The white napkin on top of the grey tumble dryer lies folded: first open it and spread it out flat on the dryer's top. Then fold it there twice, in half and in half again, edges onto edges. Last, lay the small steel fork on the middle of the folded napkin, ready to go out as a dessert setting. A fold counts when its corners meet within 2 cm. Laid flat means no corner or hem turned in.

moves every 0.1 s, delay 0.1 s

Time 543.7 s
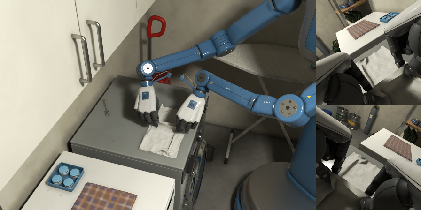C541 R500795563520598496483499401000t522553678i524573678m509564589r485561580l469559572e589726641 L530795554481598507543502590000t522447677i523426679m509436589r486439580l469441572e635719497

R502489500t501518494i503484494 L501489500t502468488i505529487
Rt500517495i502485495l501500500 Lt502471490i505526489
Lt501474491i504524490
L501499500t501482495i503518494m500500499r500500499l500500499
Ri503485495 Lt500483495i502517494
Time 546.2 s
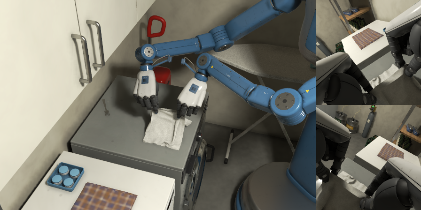C541 R500773563520598494482497402000t522553678i524573678m509564589r486561579l469560571e587722646 L530773554481598506543503590000t521447678i523426679m509436588r486439579l469440571e626707489

R502475501500499500500 L501476498
R502473500 L501473499500500501500e492487497
R501472499 L501472500t502480493i503520492e487479496
R501473500 L501473500t503477492i504523491e486477496
R501474500 L501475500t503474491i505526490e488480497
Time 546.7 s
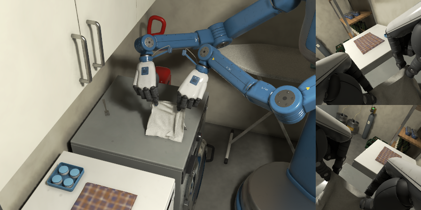C541 R500760563520598494483497401000t522553678i524573678m509564589r486561579l469560571e585719649 L530760554479598506543503590000t521447677i523426679m509436589r486439579l469440571e623701485

R501478500500501500500 L500478499500501499500t503472490i505529488e489480496
R501484502500504499500 L499484497500504499500t504469488i506532486e491480492
R501490504500507499500 L498489495500507499500e493483488
R500493506500510500500 L496492495500510500500e496487486
R499492507500512500500t501521493i503481493l501500501 L493492495500512500500i505531486
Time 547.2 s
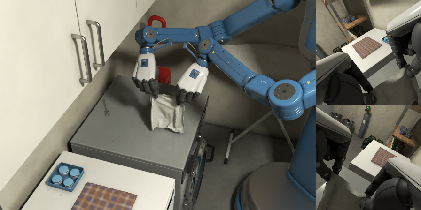C541 R499752564520598493478497403000t522553678i524573678m509564589r486561579l469560571e584717651 L529752553480598507548503588000t521447678i524426679m509436589r486439579l469440571e618691480

R498492509500513501500t501524492i504478491 L491493494500513500500t503470489i505530487
R498496509499513501500t502527491i505475490 L490495494500513500500t503468488i505531486
R498497509499514501500t502530489i505473488 L488496495500514501500e503499487
R497498510499516501500t503533488i506470487 L486498494499516502500
R496499511499517502500t503533487i506470486 L485499494499517502500
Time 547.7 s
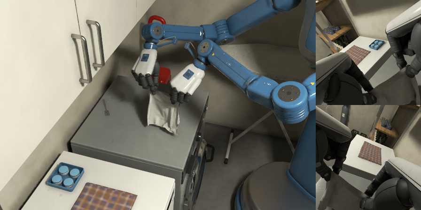C541 R497749569516598487452496413000t522553678i524572678m509564589r486562579l469560572e590719658 L522749551483598511570504571000t521447678i524426679m509436589r486439579l469440571e618687472

R496499511499517502500 L483498495499517502500
R497499511499518502500 L481498496499517503500
R496499511499518503500 L479498497500518504500i505532486
R496500510499519504500 L478499497500518504500e500492490
R496499509498519504500 L477499496499518504500
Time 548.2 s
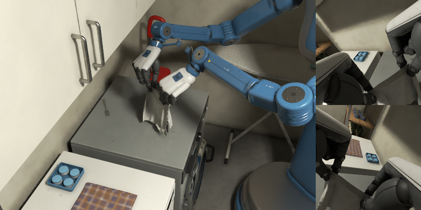C541 R493749575507598480426492434000t522553678i524573678m509564589r486562579l469560572e600723664 L511750549484598513589509544000t521447678i524426679m509436589r486439579l469440571e618684465

R497499509498519504500 L477497498499519505500
R496499509499519505500 L477498499500519506500
R496500508500519505500e517518486 L476498499500518506500
R497500506500519505500 L475498500500517507500
R496500506500518506500 L475498501500517507500e495493507
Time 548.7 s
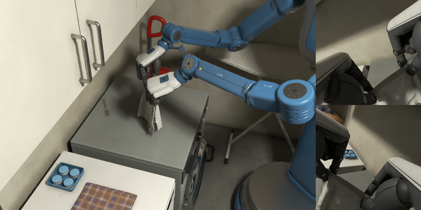C541 R490749580493597476409484461000t522553678i524573678m509564589r486562579l469560572e611731663 L499750549483597515598515514000t521447678i524427679m509436589r486439579l469440571e617679462

R496500505501518506500 L476498501501516507500e495495509
R496500504501517506500 L476497501501515507500e498502512
R496499503502516506500 L478498501501515507500e497506516
R497499502502516506500 L479499502502514508500e496503518
R497500501502515506500 L480498501502512507500e495501521
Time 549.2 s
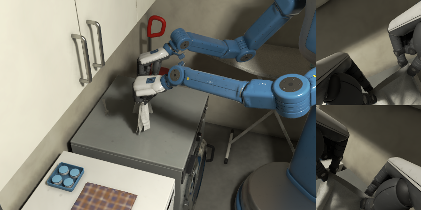C541 R486749583476595480404474493000t521553678i524573678m509564589r486562579l469560572e620741651 L485750552479596521596524483000t521447678i524426679m509436589r486439579l469440571e614676467

R498500501502512505500 L483497500502510506500e494498522
R498499501502510504500 L486497500502508506500
R498499500502509504500 L488497499501506505500
R499500500502508503500 L490499499500506504500
R499499500502506503500 L493499499501505504500e499511525
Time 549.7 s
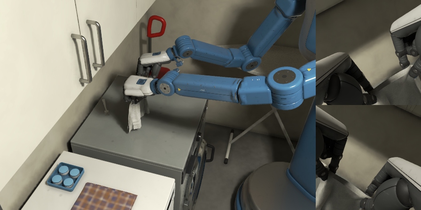C541 R483749584464592488407466515000t521553678i524573678m509564589r486562579l469560572e625747639 L475749554476593528588533465000t521447678i524426679m509436589r486439579l469440571e612675476

L498499499501502503500
R502498501501501501500
hold
L503498497
hold
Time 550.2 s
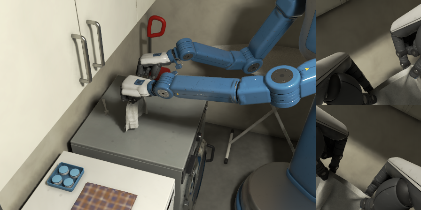C541 R482749584461592491409463518000t521553678i524573678m509564589r486562579l469560572e626748635 L472749555474592530585536462000t521447678i524426679m509436589r486439579l469440571e612677481

hold
hold
hold
hold
hold
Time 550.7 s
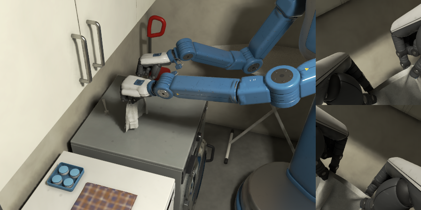C541 R482749584461592491409463518000t521553678i524573678m509564589r486562579l469560572e626748635 L472750555474592530585536462000t521447678i524426679m509436589r486439579l469440571e612677481

hold
hold
hold
hold
hold
hold
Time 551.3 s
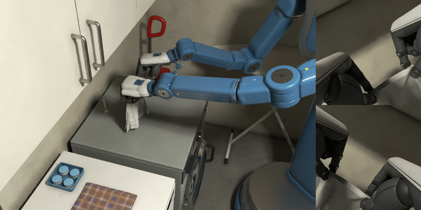C541 R482749584461592491409463518000t521553678i524573678m509564589r486562579l469560572e626748635 L472750555474592530585536462000t521447678i524426679m509436589r486439579l469440571e612677481

hold
hold
hold
hold
hold
hold
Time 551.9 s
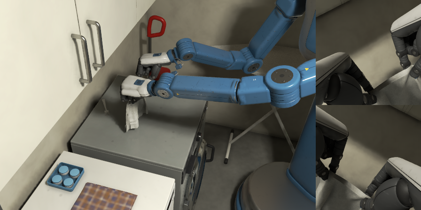C541 R482749584461592491409463518000t521553678i524573678m509564589r486562579l469560572e626748635 L472750555474592530585536462000t521447678i524426679m509436589r486439579l469440571e612677481

hold
hold
R506502499 L509500495
R511505497501501499500 L515503493500500501500
R515506495501501500500 L518504492e506506482
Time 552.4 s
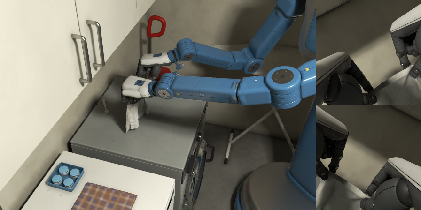C541 R483750584462592491409464518000t521553678i524573678m509564589r486562579l469560572e626748635 L474750554474592530585536462000t521447678i524426679m509436589r486439579l469440571e612677480

R517506495 L519505492e508512484
R518507496 L520506493500500500500e510516485
R518507496 L521508494500500501500e512520485
R518508496501500501500 L521508493e513519484
R519510495 L522509492501500501500e513517484
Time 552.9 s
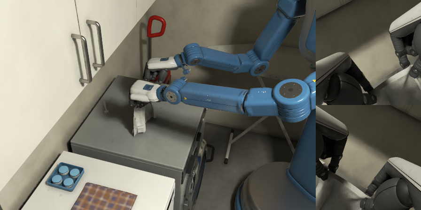C541 R491754581461592492409463519000t521553678i524573678m509564589r486562579l469560572e634751634 L482754551472591530584538462000t521447678i524426679m509436589r486439579l469440571e616682468

R521509494501500502500 L523509492e513516484
R522509494 L524510492501500501500e515518484
R522511495501500502500 L524511492501500502500e517521485
R522510495501500503500 L524512493501500502500e518521487
R522511494501500503500e517500508 L524513493501500502500e518521488
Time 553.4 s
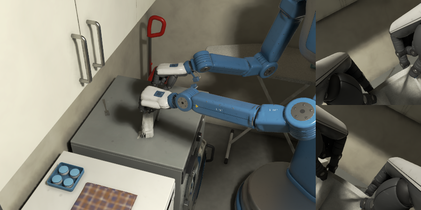C541 R501759578457590493411459519000t521553678i524573678m509564589r486562579l469560572e646753633 L492759548468590531583542463000t521447678i524426679m509436589r486439579l469440571e625694458

R522512494501500502500e512498516 L524513492501500502500e519521489
R522513494501500502500e514499511 L523514493501500502500e520521490
R523514494501500502500e519501504 L523514493501500503500e520520492
R523514494501500503500e516499508 L523515492501499503500e521520492
R522514494501500503500e511497513 L523515493502499503500e521519494
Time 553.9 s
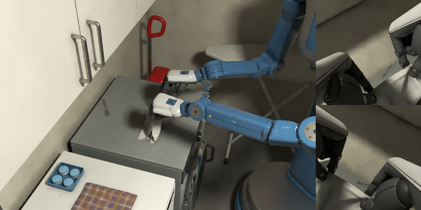C541 R512766574452588494413454519000t521553678i524573678m509564589r486562579l469560572e657754637 L503766544464588532581547464000t521447678i524426679m509436589r486439579l469440571e638707452

R521515494501500503500e513498508 L521516493e521519496
R520516494501500502500e516500502 L520517493501500503500e520518497
R520517494501500502500e512499505 L520518493501500503500e520518497
R519516494502500503500e507497511 L520517493501500503500
R519517495502500503500e509498507 L519517493501500503500
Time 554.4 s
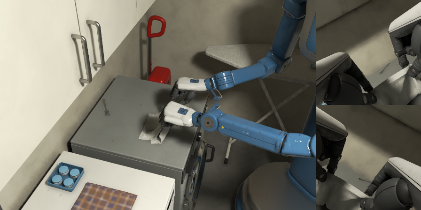C541 R522775571447585496416449518000t521553678i524573678m509564589r486562579l469560572e665753641 L513775541459585533579552466000t521447678i524426679m509436589r486439579l469440571e651719450

R518517495501500503500e514499500 L518517494501500503500
R517517496501500503500e515500497 L517518495502499503500
R517517496501500503500e508499503 L516517495502499503500
R515517496501500503500e499498510 L515518494501500503500
R514516496e500498507 L513516495501500503500
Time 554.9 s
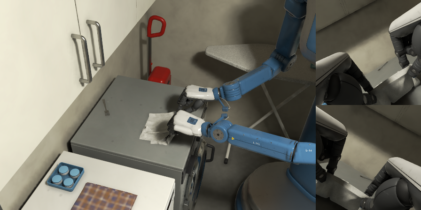C541 R531784568442582498419443517000t521553678i524573678m509564589r486562579l469560572e673752643 L521784538454581535576557468000t521447678i524426679m509436589r486439579l469440571e663729450

R512516497501500502500e505499499 L513516496501500502500
R512515497501500502500e507500496 L513515496501500502500
R513513497501500502500e507501496 L512514495500499503500
R513512497501500502500e507501496 L512513495501499503500
R512511497501501503500e503500499 L512510496501500503500
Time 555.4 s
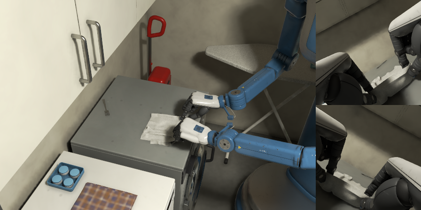C541 R536791567439579499422440517000t521553678i524573678m509564589r486562579l469560572e676751644 L527792537450579536573560469000t521447678i524426679m509436589r486439579l469440571e671734452

R511509498501501503500e498499502 L511508496501500503500
R507505499e497500502 L507505497
hold
R501500500500500500500 L501499499
hold
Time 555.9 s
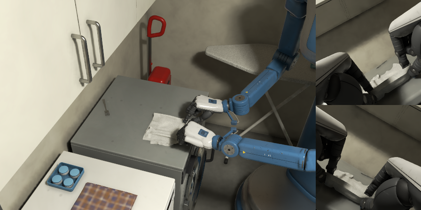C541 R540795566436577501424437517000t521553678i524573678m509564589r486562579l469560572e677751645 L531796536447577537571563470000t521447678i524426679m509436589r486439579l469440571e676737453

hold
hold
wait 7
R497490501499500499500 L496490501500500499500
R493481502 L491481503500500498500
R491476503499499498500 L489475504499500498500
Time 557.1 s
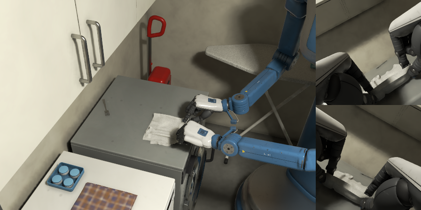C541 R539793566437577500424438517000t521553678i524573678m509564589r486562579l469560572e677751645 L529793536448577537572563470000t521447678i524426679m509436589r486439579l469440571e675737452

R490476504499499497500t503530489i505472488 L490475503499500498500t503471489i505529488
R488474504499500497500t502523492i504479491m500501499e485500504 L488473503499500497500t503470488i505530487
R487473505499500497500t501517494i502484494l500500499 L487472504499500497500t504468487i506531486
R485472505499500497500i502484494 L484471505499501497500
R483471505499499496500t501519494i502482493l501500500 L483472505498501496500t503471489i505528488
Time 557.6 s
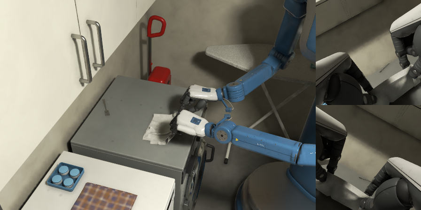C541 R532780568441581498420442518000t521553678i523573678m509565588r486562579l468560572e671751648 L523780538452580536575558469000t521447677i523426679m509436589r486439579l469440571e667731450

R481471506499499496500t501518495i503484494e472499505 L481470506498500496500t503470489i506530487
R480470507499500496500t501521494i503481493l501500501e469498505 L480470506498500496500t503469488i506532486
R479471508499500496500t502523492i504478491 L478470507499501496500t503472490i505529488
R477471507499500497500t502520493i504481493 L477470507499501497500t503470489i505530487
R476472507499499497500t502523492i504479492 L476471506499500498500t504468488i506531486
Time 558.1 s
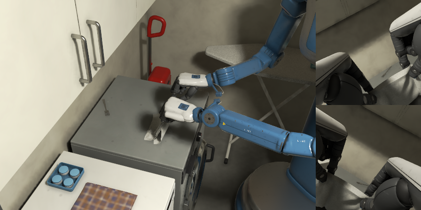C541 R522767571447585496416448518000t521553678i524573678m509565588r486562579l469560572e658750650 L512767542458584534579552467000t521447678i524427678m509436589r486439579l469440571e652719448

R475472508t502526491i504476490 L475472507499500498500
R474474509499500498500t501523492i501479491e465494502 L474474509499500498500t503468488
R473478509499500498500t502526491i503476490e465494502 L473477508499500498500
R472482509t503528490i505473489e467493501 L472482508
R471486509500500499500t503531488i504470487 L471485508499500499500
